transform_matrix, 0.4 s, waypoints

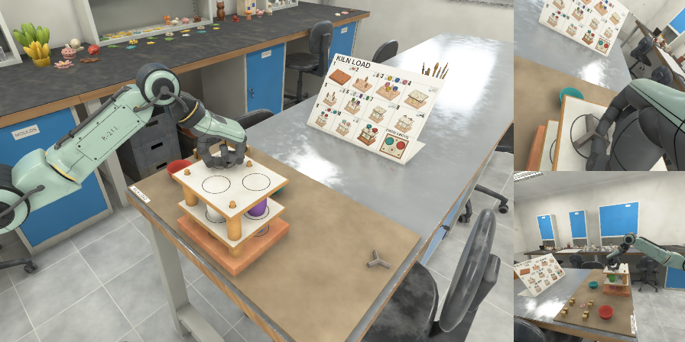R 563 -70 188, -1 0 -100, 94 -34 -1, 0, tips 23 41 129, 25 66 131, 8 52 81, -13 49 72. Base. Camera 214 -606 645, 52 61 -60, 77 -64 0
matrix: 0.342 0.940 -0.006 0.563 0.940 -0.342 0.001 -0.070 -0.001 -0.005 -1.000 0.188; gripper: 0.000; thumb: 0.023 0.041 0.129; index: 0.025 0.066 0.131; middle: 0.008 0.052 0.081; ring: -0.013 0.049 0.072
base: 0.000 0.000 0.000

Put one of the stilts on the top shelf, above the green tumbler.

matrix: 0.359 0.933 -0.010 0.568 0.933 -0.359 0.008 -0.070 0.004 -0.013 -1.000 0.204; thumb: 0.023 0.045 0.127; index: 0.026 0.063 0.129; middle: 0.008 0.053 0.078; ring: -0.013 0.050 0.069
